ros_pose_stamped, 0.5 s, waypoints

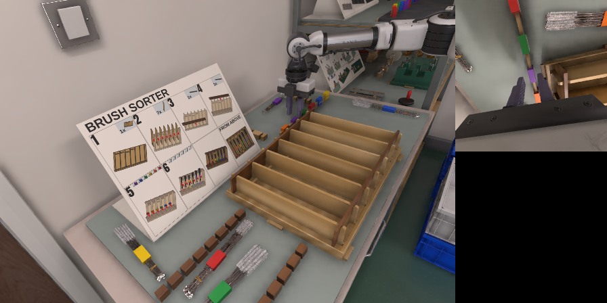R 851 -67 869, 1 0 -100, -100 0 -1, 26. Base. Camera 455 673 1308, 58 -57 -58, -75 -65 -10
pose: {position: {x: 0.8514, y: -0.0667, z: 0.8690}, orientation: {x: -0.707, y: 0.707, z: -0.002, w: 0.002}}
gripper: {position: 0.0261}
base: {forward: 0.0000, left: 0.0000, turn_left: 0.000}

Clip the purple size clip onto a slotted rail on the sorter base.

pose: {position: {x: 0.8502, y: -0.0666, z: 0.8392}, orientation: {x: -0.707, y: 0.707, z: 0.001, w: -0.001}}
